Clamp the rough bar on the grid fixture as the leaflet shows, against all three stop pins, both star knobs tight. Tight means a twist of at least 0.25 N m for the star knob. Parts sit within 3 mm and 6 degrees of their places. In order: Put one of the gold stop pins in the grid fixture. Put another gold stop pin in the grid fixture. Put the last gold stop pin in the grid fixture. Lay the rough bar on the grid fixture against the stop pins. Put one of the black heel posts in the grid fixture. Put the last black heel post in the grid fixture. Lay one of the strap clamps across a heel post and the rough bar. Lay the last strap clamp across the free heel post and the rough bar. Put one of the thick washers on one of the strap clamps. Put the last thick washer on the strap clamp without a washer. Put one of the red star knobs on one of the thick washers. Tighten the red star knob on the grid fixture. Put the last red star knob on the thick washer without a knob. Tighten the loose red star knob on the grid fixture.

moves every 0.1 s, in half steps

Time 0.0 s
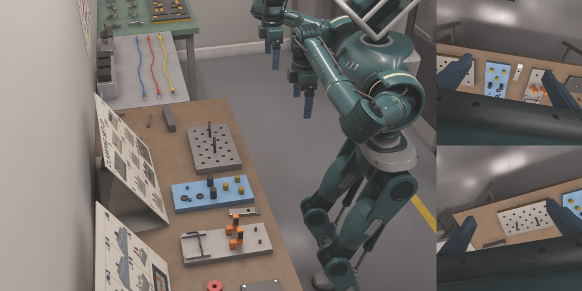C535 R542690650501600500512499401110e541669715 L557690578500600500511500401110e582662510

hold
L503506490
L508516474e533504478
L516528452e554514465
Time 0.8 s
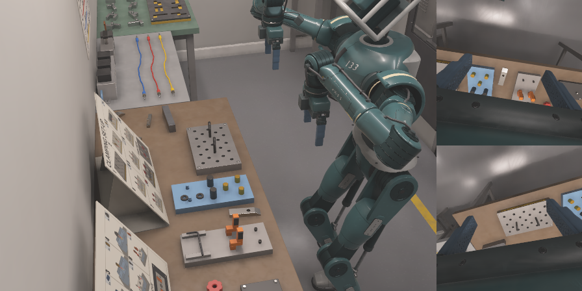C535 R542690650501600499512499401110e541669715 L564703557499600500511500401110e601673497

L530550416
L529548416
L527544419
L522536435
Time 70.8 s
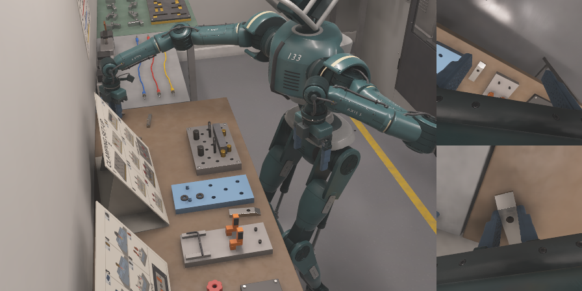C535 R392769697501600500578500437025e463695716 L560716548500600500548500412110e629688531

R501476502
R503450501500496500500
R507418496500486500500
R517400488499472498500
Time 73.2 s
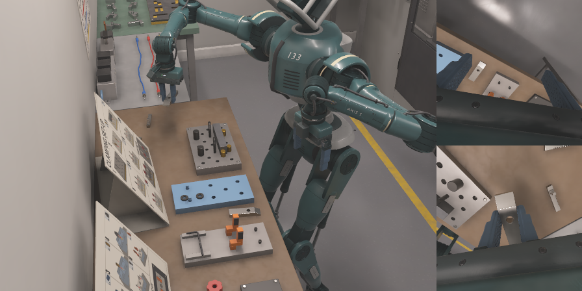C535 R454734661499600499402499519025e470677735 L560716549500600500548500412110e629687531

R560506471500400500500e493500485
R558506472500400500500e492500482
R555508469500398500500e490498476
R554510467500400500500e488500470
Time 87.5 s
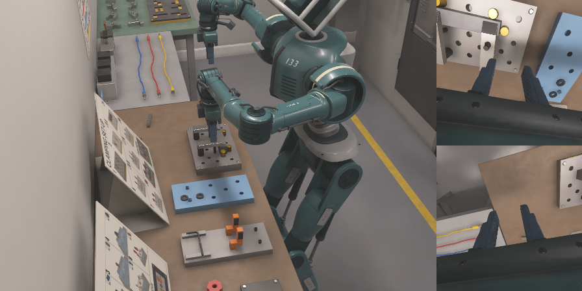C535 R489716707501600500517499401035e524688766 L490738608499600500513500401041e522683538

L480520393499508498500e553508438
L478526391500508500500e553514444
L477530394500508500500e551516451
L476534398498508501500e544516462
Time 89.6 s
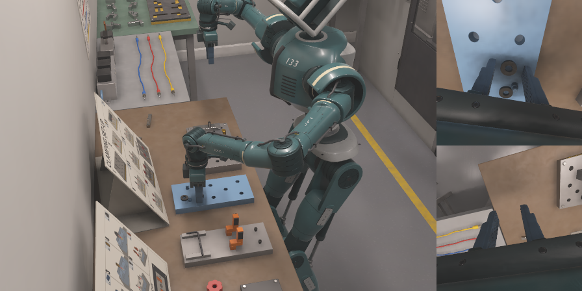C535 R489716707501600500517500401035e524687766 L480764566500600500501500400041e540695521

hold
hold
hold
hold
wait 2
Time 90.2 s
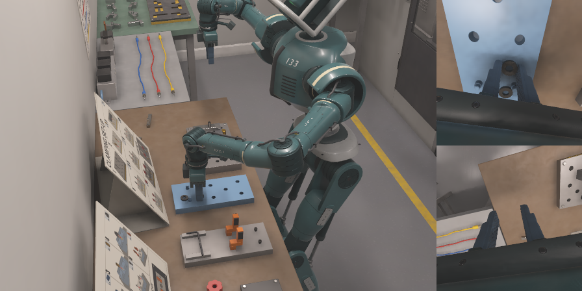C535 R489716707501600500517500401035e524687766 L480763566500600500501500400023e540695521

L501478502
L503454508500502500500
L507434527500506500500
L511428551500510500500
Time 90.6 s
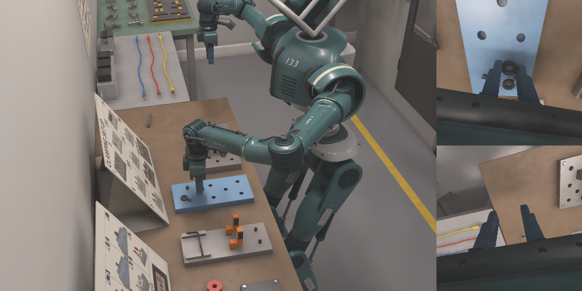C535 R489716707501600500517500401035e524687766 L480755568500600500499500400023e539692521

Re499500498 L514434573500514500500e473466520
L518446589500518500500e464468529
L521460599500520500500
L523470604500520500500
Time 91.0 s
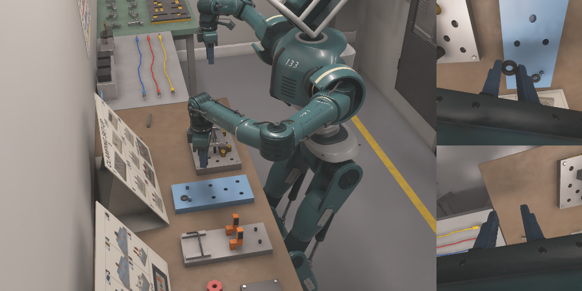C535 R489716707501600500517500401035e523688766 L484743586499600500487499401023e533686527

L523474606502522499500
L523478606502522499500
L522484607500522500500
L520492601500520500500e451490567
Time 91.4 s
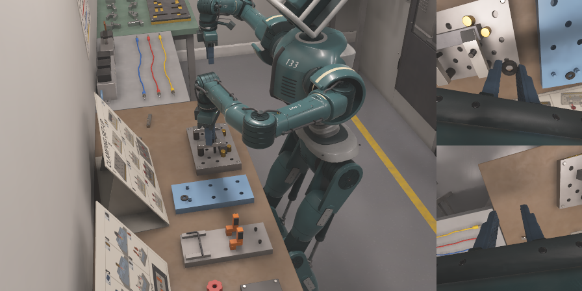C535 R489716707501600500517500401035e523688766 L490739608499600500471499404023e522684539

L516504585500518500500e460494562
L512518566502514499500
L506530536502508499500
L502534512
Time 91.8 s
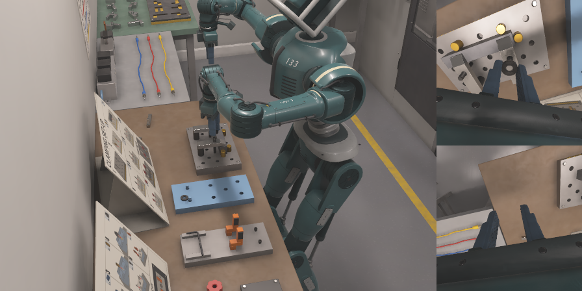C535 R489716707501600500517500401035e523688766 L493742623500600500461500408023e515685550

L500524500
hold
hold
hold
L499500498
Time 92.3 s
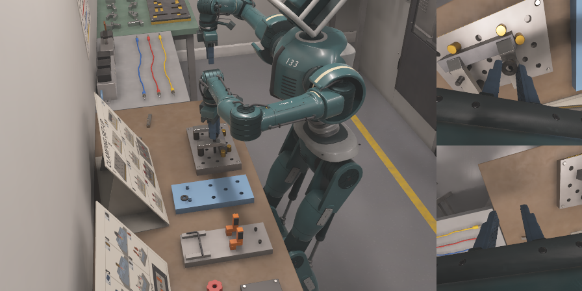C535 R489716707501600500517500401035e523688766 L493745623499600500461500408023e515686550

L497500497
L497504497
L499510496
L501520497
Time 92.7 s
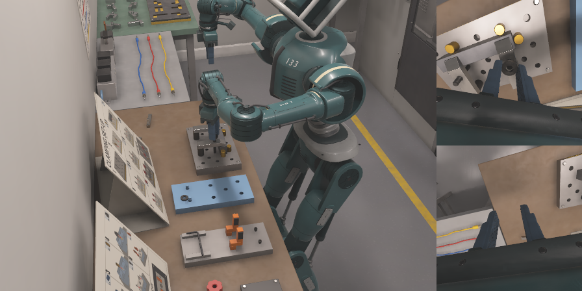C535 R489716707501600500517500401035e523688766 L493746622500600500461500408023e515687549

L502526499
L502524499
L501514497
hold
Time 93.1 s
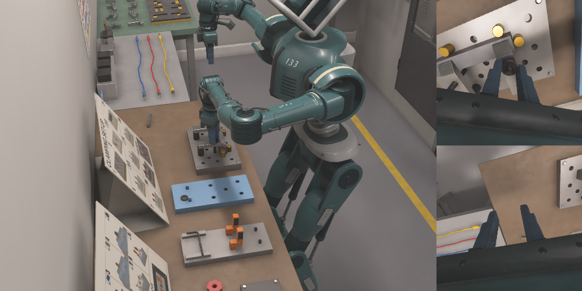C535 R489716707501600500517500401035e523688766 L492750622499600500461500408023e515689549

hold
hold
L503502497500500500514
L503502497500500500511
hold
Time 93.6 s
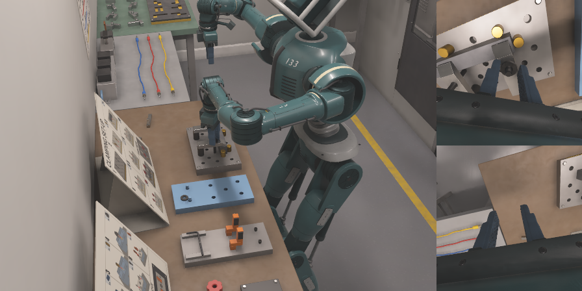C535 R489716707501600500517500401035e523688766 L493750622499600500461500408033e516689549

hold
hold
hold
L501478502
L498454501499500498507
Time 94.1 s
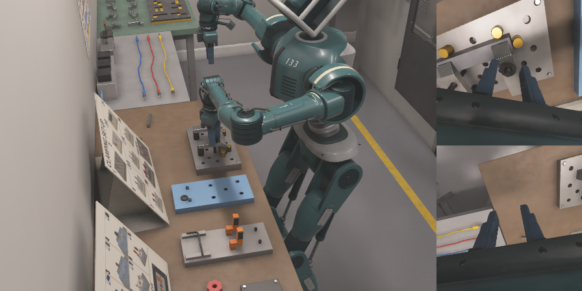C535 R489716707501600500517500401035e523688766 L493749621499600500461500408034e516689549

L494442494
L492446482
L481458451e521474468
L470472424500498500500e532480451
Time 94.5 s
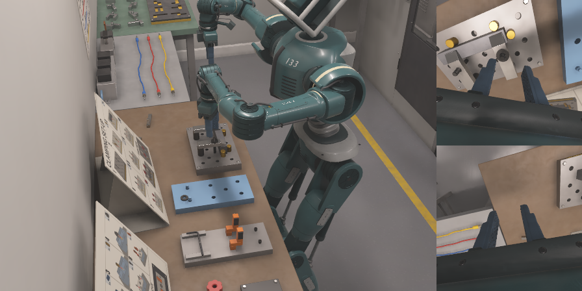C535 R489716707501600500517499401035e523688766 L491738617500600500461500408041e518683545

L463490405
L461500397500498500500
L461508393
L461510393498498501500
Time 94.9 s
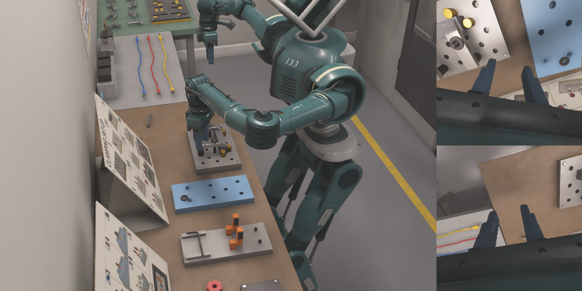C535 R489716707501600500517499401035e523688766 L482737596500600501463501407041e526684534

L462514395498498501500
L461518397
L460524400500498500500e524510477
L460526408e519508483
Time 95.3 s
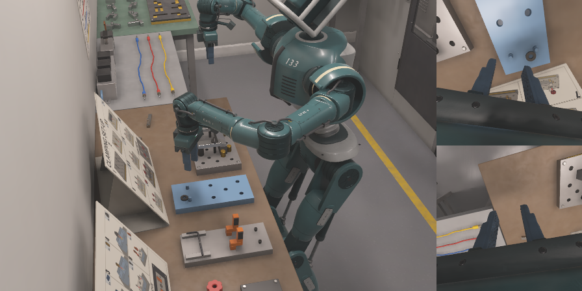C535 R489716707501600500517499401035e524688766 L473740574500600500464500407041e532686527

L470526432498498501500e508506493
L483524462498498501500
L491514486
hold
